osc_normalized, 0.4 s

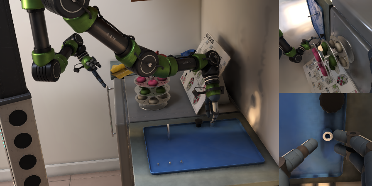R 645 -214 903, 0 0 -100, 35 94 0, 23, tips 0 -21 146, 12 19 146, -12 20 146. L 345 299 986, 18 -92 -35, 30 39 -87, 126, tips 0 75 145, 12 -74 147, -12 -74 147. Base. Camera -230 -1378 1704, 38 82 -42, 89 -45 -7

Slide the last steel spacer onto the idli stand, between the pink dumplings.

[0.001, 0.001, -0.023, 0.000, 0.000, 0.000, 0.64, 0.000, 0.000, 0.000, 0.000, 0.000, 0.000, 0.000, 0.000, 0.000, 0.000, 0.000, 0.000, 0.000, 0.000, 0.000, -1.00, 0.000, 0.000, 0.000, 0.000, 0.000, 0.000, 0.000, 0.000, 0.000, 0.000, 0.000, 0.000]
